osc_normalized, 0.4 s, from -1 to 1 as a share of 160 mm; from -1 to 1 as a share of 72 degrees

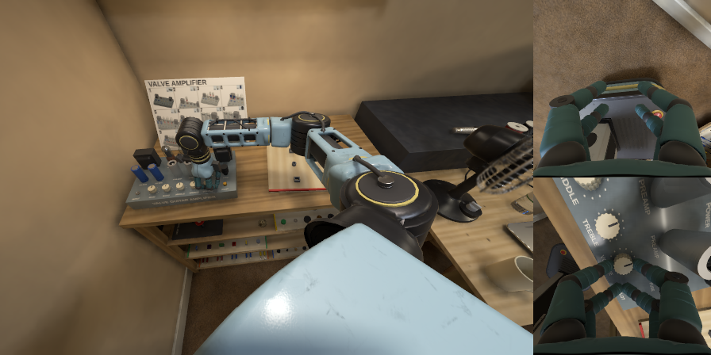R 516 -209 892, 3 -2 -100, 52 -85 3, 21, tips 18 -17 129, 19 20 131, -19 7 127, -19 -7 127. L 51 316 417, -10 0 -99, 98 -17 -10, 40, tips 19 28 131, 19 -28 131, -19 -28 131, -19 27 131. Base. Head -47 50. Camera 103 -55 1397, 44 -47 -77, -73 -68 0

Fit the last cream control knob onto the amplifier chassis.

[0.001, -0.001, 0.008, 0.000, 0.000, 0.000, 0.38, 0.000, -0.050, 0.011, 0.000, 0.025, 0.001, 0.000, 0.097, 0.024, 0.000, -0.096, 0.024, 0.000, 0.000, 0.000, 0.000, 0.000, 0.000, 0.28, 0.000, 0.000, 0.000, 0.000, 0.000, 0.000, 0.000, 0.000, 0.000, 0.000, 0.000, 0.000, 0.000, 0.000, 0.000, 0.000, 0.000]
